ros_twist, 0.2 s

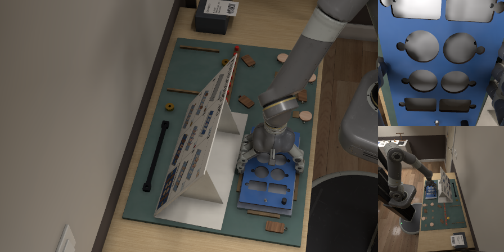R 311 265 56, 1 -1 -100, 96 28 1, 139, tips 0 -83 176, 30 79 178, 0 79 178, -30 79 178. Base. Camera 3 1221 1487, 32 -53 -78, -88 -47 -4

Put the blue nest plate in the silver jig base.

twist: {linear: {x: 0.000, y: -0.002, z: -0.030}, angular: {x: 0.00, y: 0.00, z: 0.00}}
gripper: {position: 0.124}
thumb: {thumb_x: 0.000, thumb_y: 0.000, thumb_z: 0.000}
index: {index_x: 0.000, index_y: 0.000, index_z: 0.000}
middle: {middle_x: 0.000, middle_y: 0.000, middle_z: 0.000}
ring: {ring_x: 0.000, ring_y: 0.000, ring_z: 0.000}
cmd_vel: {linear: {x: 0.000, y: 0.000}, angular: {z: 0.00}}
